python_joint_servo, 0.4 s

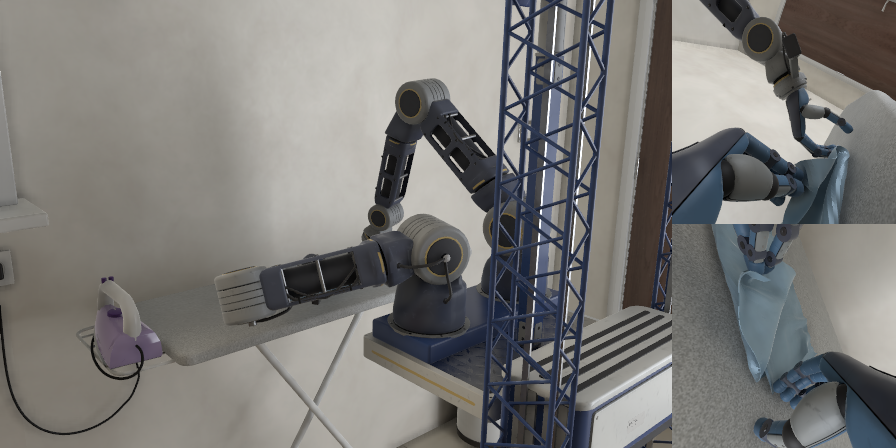R joints -11 39 -6 125 -8 -14 -6, 661 -86 898, -8 -19 -98, 94 31 -14, 30, tips 12 18 104, 18 60 105, 4 61 105, -10 61 102. L joints 69 99 70 114 8 19 -125, 665 46 934, 36 -65 -67, -18 66 -73, 0, tips 11 -35 105, 19 -41 105, 4 -39 106, -10 -38 103. Torso joints 600. Camera -619 1012 1498, 76 -60 -25, -62 -79 0
right.servo_j([-0.186, 0.686, -0.099, 2.176, -0.147, -0.251, -0.098])
right.gripper.move(0.030)
right.move_thumb(0.012, 0.018, 0.104)
right.move_index(0.018, 0.060, 0.105)
right.move_middle(0.004, 0.061, 0.105)
right.move_ring(-0.010, 0.061, 0.102)
left.servo_j([1.198, 1.723, 1.226, 1.997, 0.141, 0.332, -2.179])
left.gripper.move(0.000)
left.move_thumb(0.011, -0.035, 0.105)
left.move_index(0.019, -0.041, 0.105)
left.move_middle(0.004, -0.039, 0.106)
left.move_ring(-0.010, -0.038, 0.103)
torso.move(0.600)

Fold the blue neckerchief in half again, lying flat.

right.servo_j([-0.195, 0.694, -0.103, 2.180, -0.141, -0.262, -0.098])
right.move_thumb(0.013, 0.018, 0.104)
left.move_thumb(0.014, -0.052, 0.100)
left.move_index(0.017, -0.033, 0.102)
left.move_middle(0.004, -0.035, 0.104)
